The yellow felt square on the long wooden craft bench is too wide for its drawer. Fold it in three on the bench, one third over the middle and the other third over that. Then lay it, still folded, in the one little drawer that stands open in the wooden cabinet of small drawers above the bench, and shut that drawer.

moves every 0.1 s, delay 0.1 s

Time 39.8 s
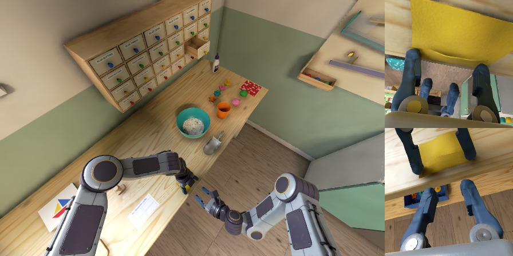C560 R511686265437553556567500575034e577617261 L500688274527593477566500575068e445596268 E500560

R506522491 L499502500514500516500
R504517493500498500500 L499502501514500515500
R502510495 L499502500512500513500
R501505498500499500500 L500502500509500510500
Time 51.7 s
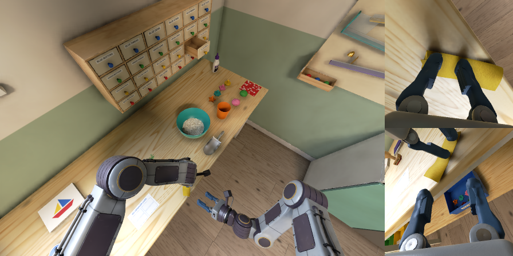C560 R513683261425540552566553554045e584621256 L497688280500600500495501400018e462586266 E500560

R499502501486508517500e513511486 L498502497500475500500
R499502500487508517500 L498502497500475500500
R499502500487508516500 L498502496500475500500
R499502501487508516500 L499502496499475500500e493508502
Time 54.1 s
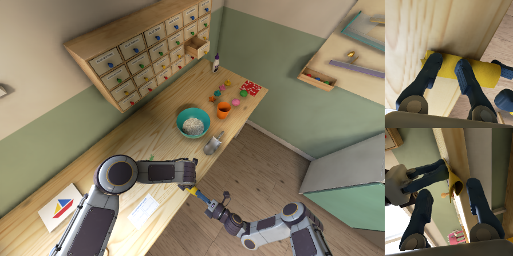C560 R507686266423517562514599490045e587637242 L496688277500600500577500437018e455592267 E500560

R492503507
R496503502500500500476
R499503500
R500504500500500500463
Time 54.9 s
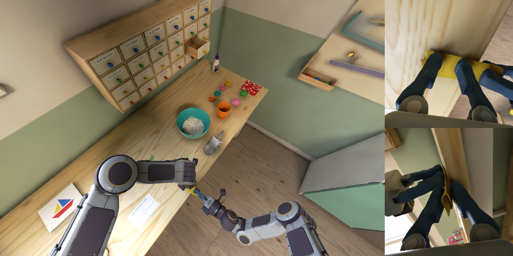C560 R504688269424517563513599490004e584638243 L496688277500600500577500437018e455592267 E500560

hold
hold
hold
hold
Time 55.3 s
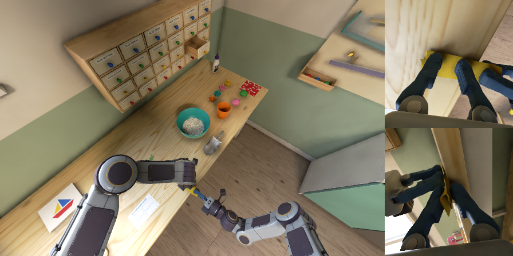C560 R504688269424517563513599490004e584638242 L496688277500600500577500437018e455592267 E500560

R501500499
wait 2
L498496498
L496489497
L492479497
R500499500 L487471498
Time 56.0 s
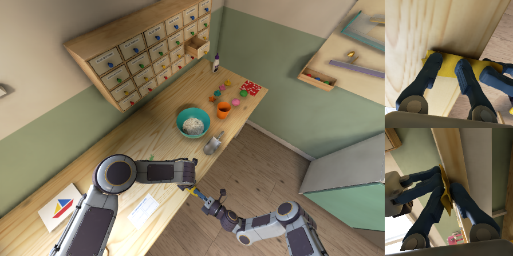C560 R505688269424517563513599490004e584638242 L496686276500600500577500436018e454591267 E500560

R500494500 L475467501
R500487500 L463465503e460473497
R500475500 L453464504
R499464501 L447462505
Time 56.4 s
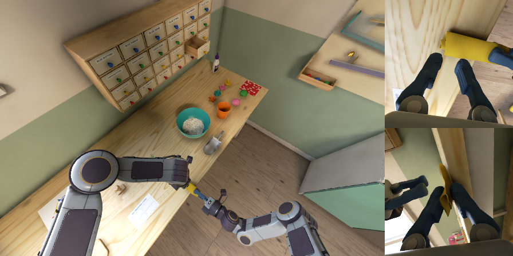C560 R505687268424517563514599489004e584637243 L488676276500600500577500437018e446582267 E500560

R499457505500501500500 L444461505
R499455510500502500500 L444461505
R499455522500506500500 L446463505
R498455533499509500500 L451467505
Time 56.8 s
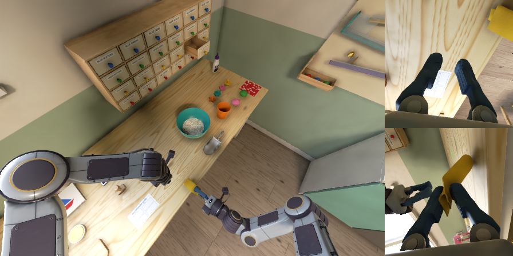C560 R505674270425518563514598489004e589630247 L470663278500600501577500436018e428572262 E500560

R497456541499512500500 L462474504
R497457544499513500500e499479514 L473482503
R497458545499514499500 L486490502
R498458545499514499500
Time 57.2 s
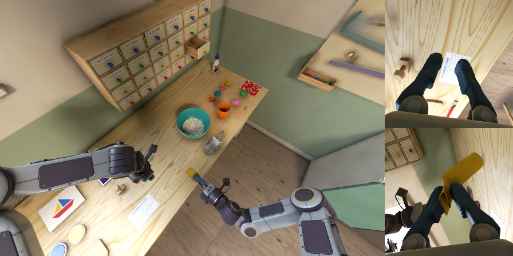C560 R504659282433519572513598486004e590622252 L456653279500600500577500436018e416566254 E500560

R498459543499513499500 L498499500
R499463540500512499500
R499471531500509499500
R499480522500506500500
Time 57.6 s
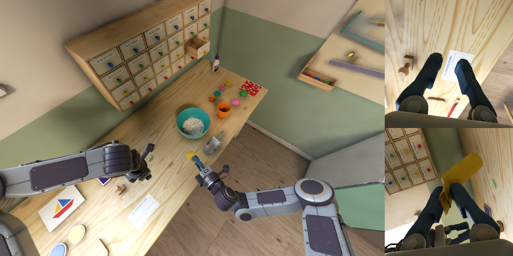C560 R503645297445520581511598483004e588613257 L454652280500600500577500436018e415565253 E500560

R500489512
R500495505499502500500
hold
hold
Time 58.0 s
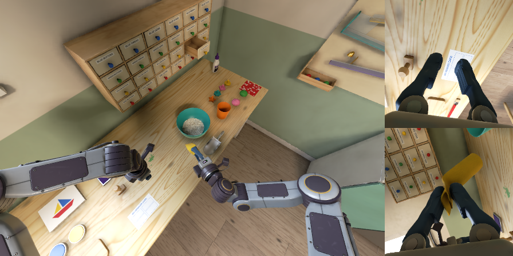C560 R503640303450520584511598483004e587609259 L454652280500600500577500436018e415565253 E500560

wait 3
R500501500
R499501501
hold
hold
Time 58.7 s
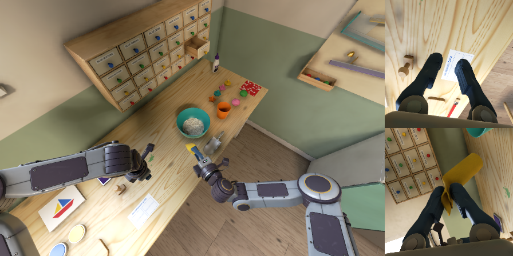C560 R502640303450521584511598482004e587609259 L454652280500600500577500436018e415565253 E500560

R500500500
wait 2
B502499502
B506494506
B514488513
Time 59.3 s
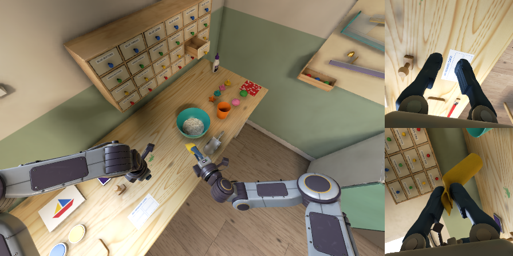C560 R502640303450521584511598482004e587609260 L454652280500600500577500437018e415565253 E500560

B522481521
B529475528
B535470534
B541466539
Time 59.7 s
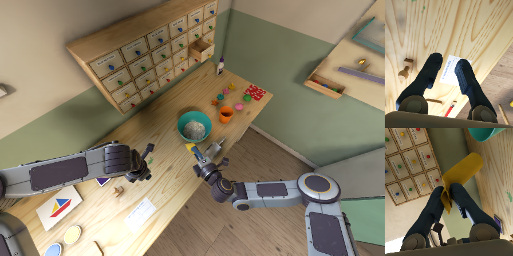C560 R502636304450521584511598482004e587605261 L454648280500600500578500437018e415561253 E500560

B546462544
B550459548
B553457551
B555456552
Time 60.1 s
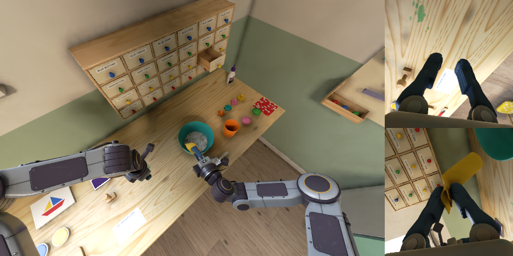C560 R502636308450521584511598482004e587605265 L454648284500600500578500437018e415561257 E500560

B556455552
B555456552
B553457551
B550459548
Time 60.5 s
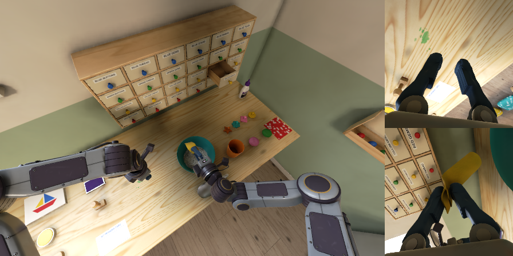C560 R502636307450521584511598482004e586606264 L454649283500600500578500437018e414562256 E500560

B546462544
B541466539
B535471534
B529476528
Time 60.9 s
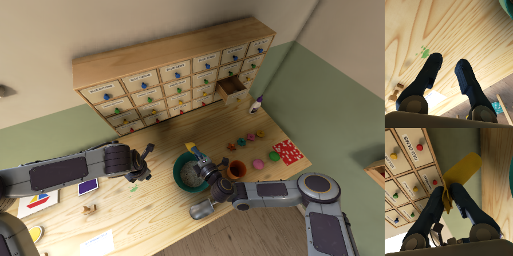C560 R502635307449521584511598482004e587604264 L454647283500600500578500437018e415560255 E500560

B522481522
B515487515
B507494507
hold
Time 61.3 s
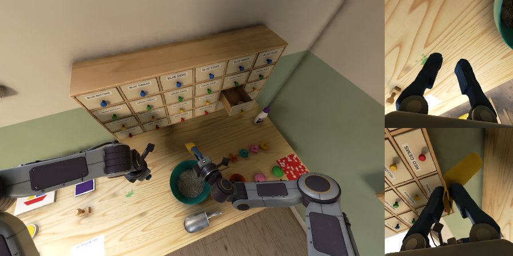C560 R501635303450521584511598482004e585604259 L453647279500600500577500437018e413560252 E500560

hold
hold
hold
hold
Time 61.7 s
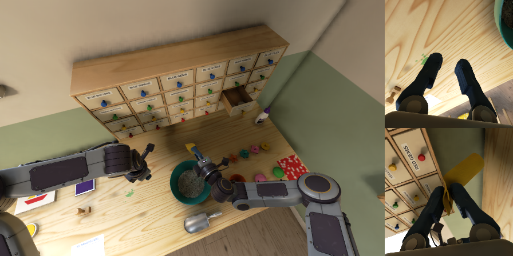C560 R502636302451521584511598482004e586605258 L454648279500600500577500436018e414561253 E500560

hold
hold
hold
hold
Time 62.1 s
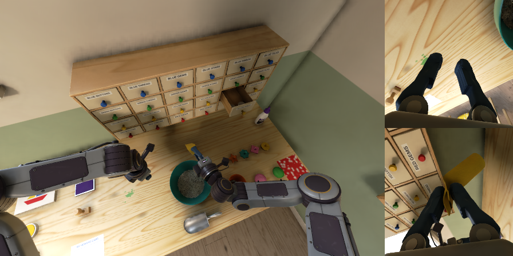C560 R502636302451521584511598482004e586605258 L454648279500600500577500436018e414561253 E500560

hold
hold
R504496501
R510491502500501500500
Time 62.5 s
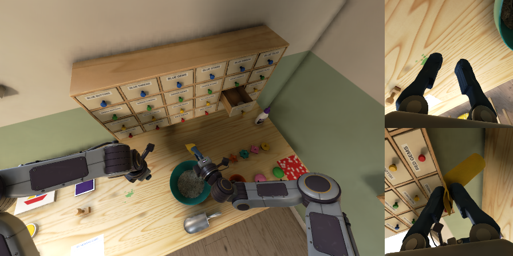C560 R502636302451521584511598482004e586605258 L454648279500600500577500436018e414561253 E500560

R520481503500502500500
R530472505500503500500
R538464507500504500500
R543460508500504500500
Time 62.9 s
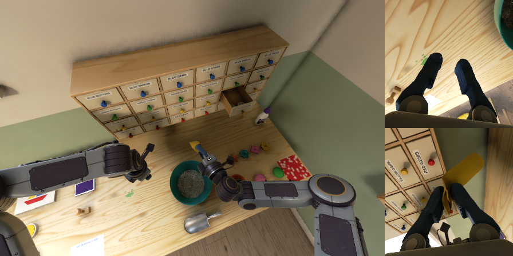C560 R507631303452521585510598482004e592600256 L453648279500600500577500436018e414561253 E500560

R545458508500504500500
R546458508500504500500
R546457508500504500500
R546458508499504500500
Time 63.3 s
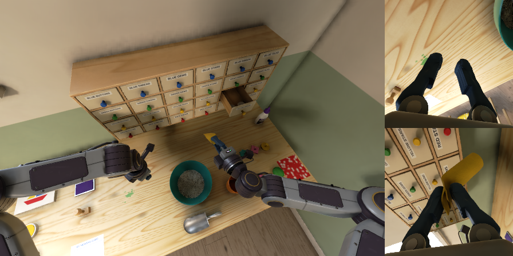C560 R522617306456520587509598482004e606588245 L454648279500600500577500436018e414561253 E500560

R546458508499505500500
R546458508499505500500
R546458508500505500500
R545458508500505500500
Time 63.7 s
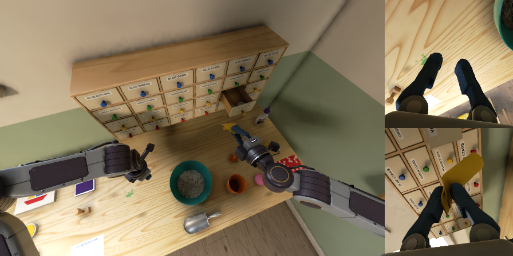C560 R538602309460521589508598481004e614580232 L453648279500600500577500436018e414561253 E500560

R543460508500504500500
R539463507500504500500
R531472506
R521480504500503500500
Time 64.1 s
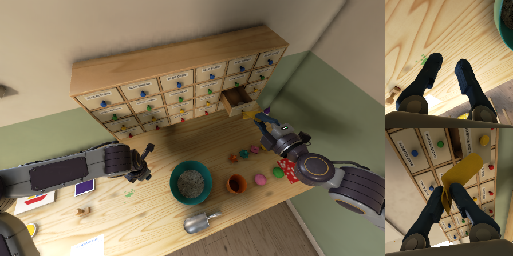C560 R552588311464520591507598481004e618579222 L454648279500600500577500436018e414561253 E500560

R511490502
hold
hold
hold
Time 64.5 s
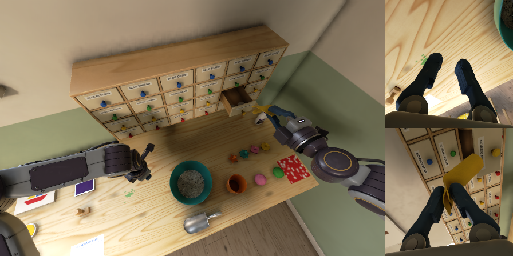C560 R558583312467521592507598481004e619579219 L453648279500600500577500436018e414561253 E500560

hold
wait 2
R499499506
R497499514
R495498526
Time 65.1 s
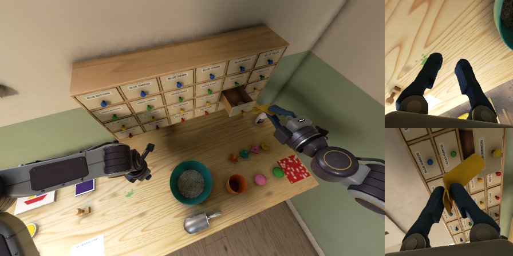C560 R558583313467521592507598481004e619579220 L454648279500600500577500436018e414561253 E500560

R493498536e488491528
R492497542501500500500
R491498545
R491502543
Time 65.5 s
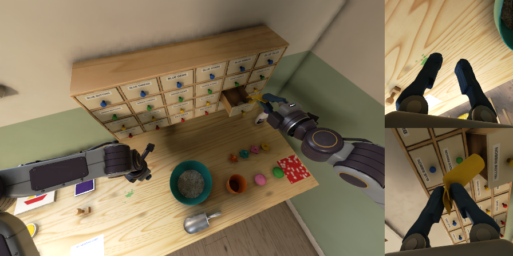C560 R556582325467521592507598481004e615575228 L454648279500600500577500436018e414561253 E500560

R491507539501500500500
R492513532
R493518527
R494522524500500500500
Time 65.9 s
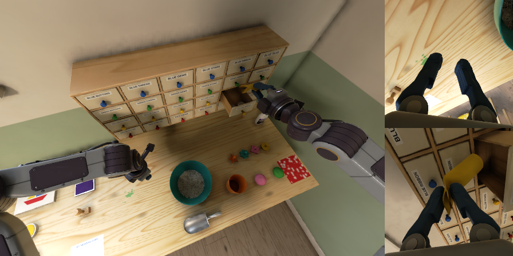C560 R552585338466520592507598481004e609573238 L454648279500600500577500436018e414561253 E500560

R494524523499500500500
R495523522497500499500
R495521519495500498500
R496519515489500496500
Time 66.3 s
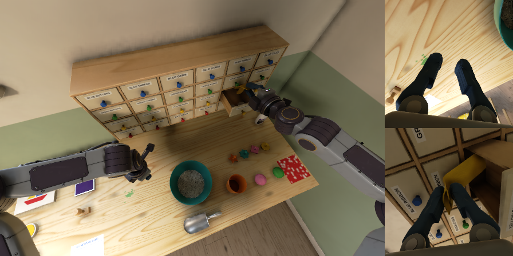C560 R550593346466522592507598479004e604575245 L453648279500600500577500436018e414561253 E500560

R498517511484501494500
R499513506480501493500
R500508501479501492500
R501506498479500492500
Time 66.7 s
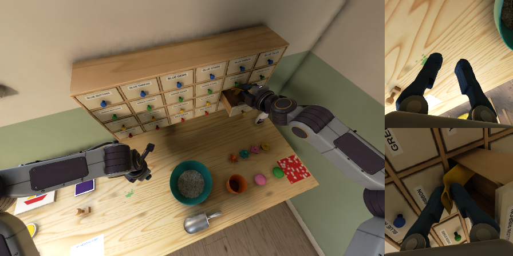C560 R550598350469540586513592463004e598572250 L454648279500600500577500436018e414561253 E500560

R502505497478500492500
R502505496478500492500
R502505495478500492500
R502505494478500492500
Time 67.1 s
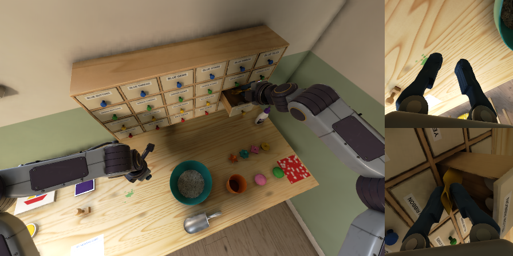C560 R550600349473563573522578441004e590566254 L454648279500600500577500436018e414561253 E500560

R502506494478501492500
R502508494478501492500
R502509493479501492500
R501508494483500494500
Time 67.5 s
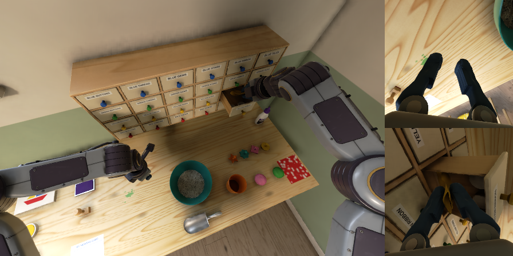C560 R551603347480581554527558423004e575561258 L454648279500600500577500436018e414561253 E500560

R500504495488500495500e452513512
Re469511507
hold
hold
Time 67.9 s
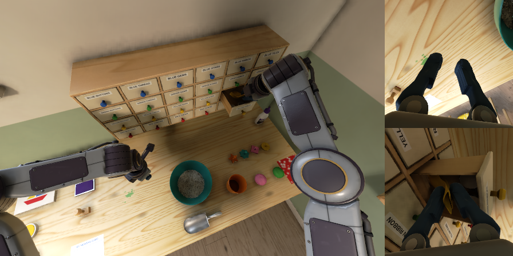C560 R551604345484589543530546416004e558564263 L453648279500600500577500436018e414561253 E500560

hold
hold
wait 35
R499503501
R499506503502500500500
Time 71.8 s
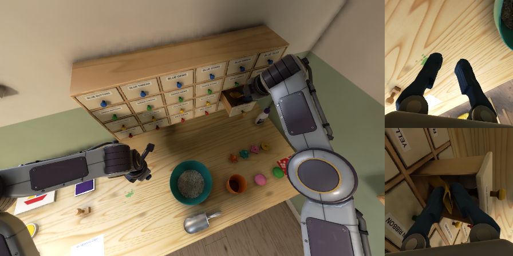C560 R551604345484589543530546416004e557564263 L454648279500600500577500436018e414561253 E500560

R498509505504500502500
R498506506507500503500
R498502507508500503500
R498497507508500502500e525497496
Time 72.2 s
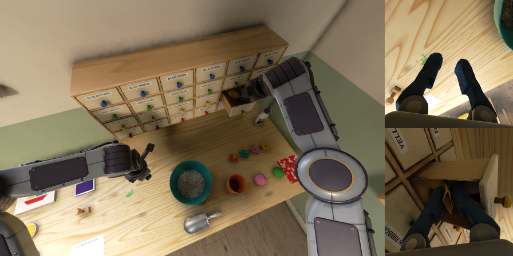C560 R551607347483586547529550419004e560565263 L453648279500600500577500436018e414561253 E500560

R498497506e516497496
R498498503503500501500e509498498
hold
hold
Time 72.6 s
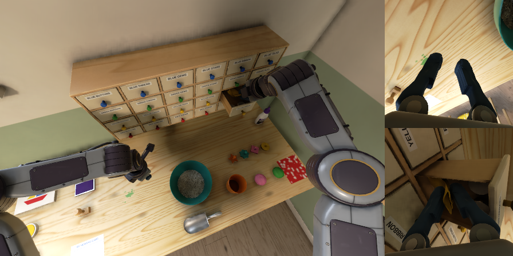C560 R550606349481583553528556422004e566564262 L453648279500600500577500436018e414561253 E500560

hold
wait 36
R500500500499499500512
R500500500498499500526
R500500500
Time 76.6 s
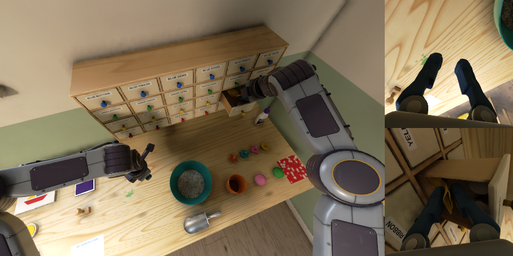C560 R550606349481583552528556422004e567565262 L454648279500600500577500436018e414561253 E500560

hold
hold
hold
hold
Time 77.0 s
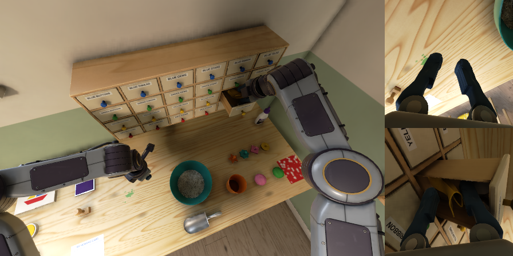C560 R550606349481584551529555421030e565565263 L454648279500600500577500436018e414561253 E500560

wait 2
R500499500500500499503
R501497499
R501493497500500500505
R502490496
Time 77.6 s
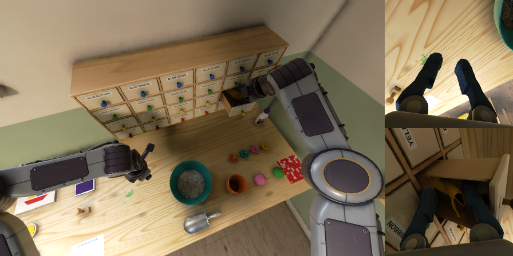C560 R550605348481584551529554421034e564565263 L453648279500600500577500436018e414561253 E500560

R502488495
R502487494
R502487493
R503485490502501501500
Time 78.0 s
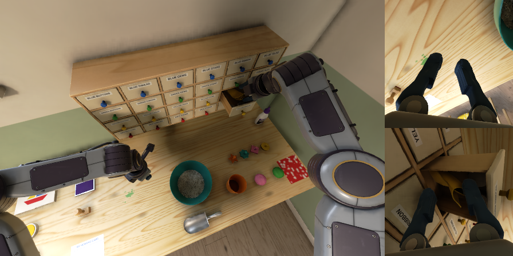C560 R551601347481584551529555421035e566562261 L453648279500600500577500436018e414561253 E500560

R503483487505500502500
R503479481509500503500
R503478476512500504488
R503483471515500505500
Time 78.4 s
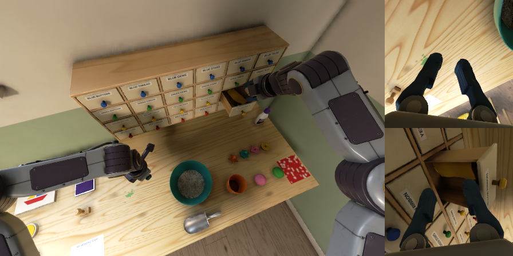C560 R552596342480580557527560425035e576559257 L454648279500600500577500436018e414561253 E500560

R503493467517500506476
R504503464517500507500
R504509464517499507485
R503511469513499506500
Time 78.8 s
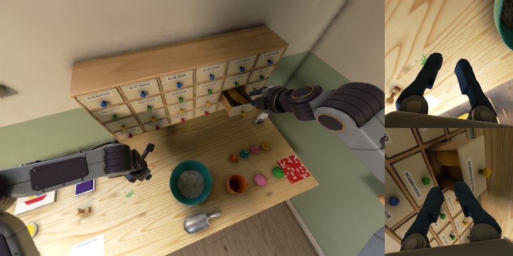C560 R553593331475566571523575438010e597563247 L454648279500600500577500436018e414561253 E500560

R502509477510499504500
R501506487
hold
hold
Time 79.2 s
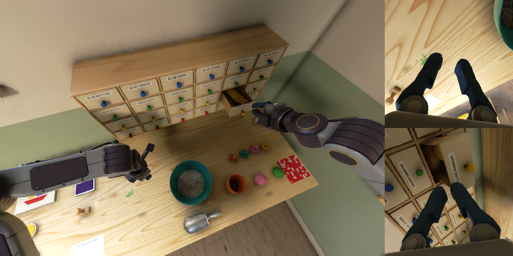C560 R554596323472556578519583447006e608569238 L453648279500600500577500436018e414561253 E500560

hold
hold
R499506500502500501500
R499513500504500502504
R498525499506500503504
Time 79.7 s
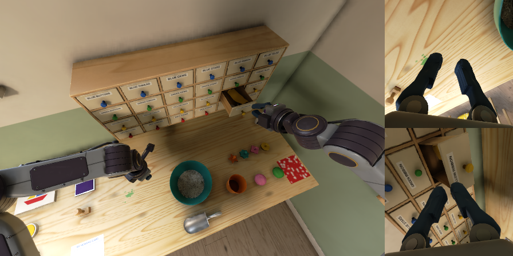C560 R554597323472555578519583448006e608570238 L454648279500600500577500436018e414561253 E500560

R498534499508500503503
R498538500510500503497
R497536502510500503500
R496529507507500503500
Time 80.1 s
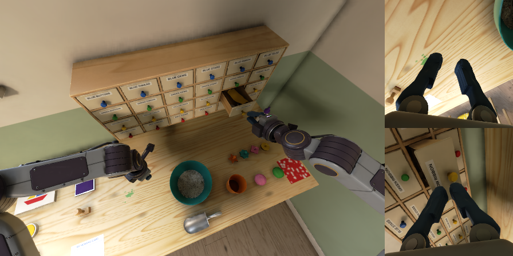C560 R553608323470547583516588456003e611577236 L453648279500600500577500436018e414561253 E500560

R495520512
R494511515
R494506517
R493502520
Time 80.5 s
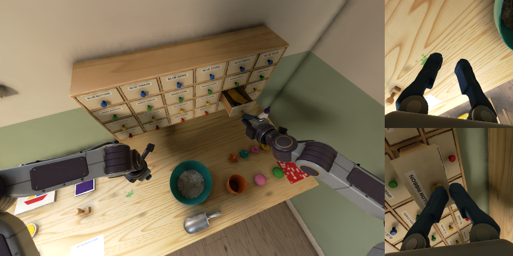C560 R551615327469542585514591460003e611581237 L454648279500600500577500436018e414561253 E500560

R491500525
R490500529
R489500531
R489500531
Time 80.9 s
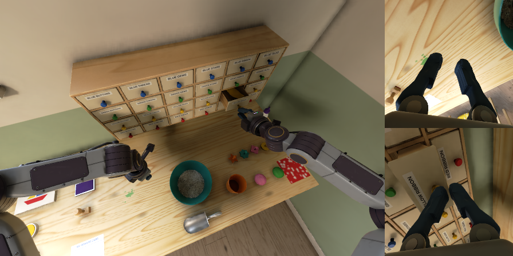C560 R548615336469542585514591460003e606580244 L454648279500600500577500436018e414561253 E500560

R489499530e479501521
R490499526e481503518
R492499521
R495500513
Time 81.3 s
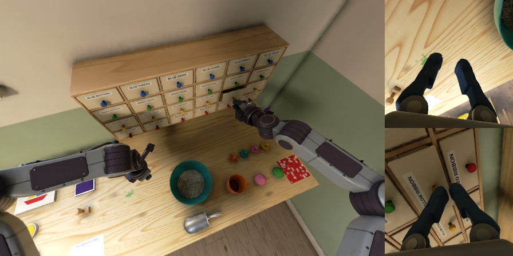C560 R545615345469542585514591460003e599580251 L454648279500600500577500436018e414561253 E500560

hold
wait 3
R499500501
R499500502
hold
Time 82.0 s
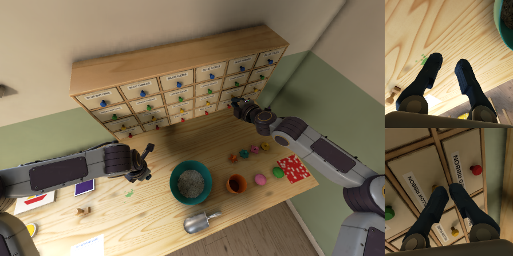C560 R544614348469542585514591460003e597580253 L454648279500600500577500436018e414561253 E500560

R499500502
R499500502
R499500503
hold
